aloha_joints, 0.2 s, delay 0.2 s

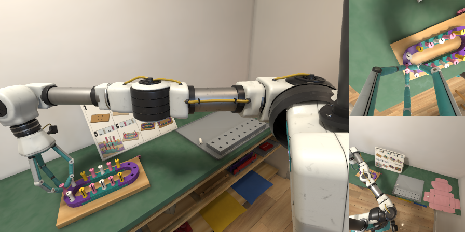R joints 108 -24 -85 1 -89 100 23, 698 172 880, -8 2 -100, -99 -6 8, 7, tips 0 -9 199, 9 6 199, -8 6 199. Torso joints 206. Base. Camera 159 288 1271, 48 -76 -44, -87 -49 -11
[1.878, -0.418, -1.479, 0.025, -1.561, 1.740, 0.394, 0.04, 0.000, -0.009, 0.199, 0.009, 0.006, 0.199, -0.008, 0.006, 0.199, 0.206, 0.000, 0.000, 0.000]

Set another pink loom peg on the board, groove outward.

[1.869, -0.405, -1.479, 0.054, -1.562, 1.734, 0.410, 0.00, 0.000, -0.004, 0.197, -0.006, 0.001, 0.194, 0.006, 0.001, 0.194, 0.206, 0.000, 0.000, 0.000]
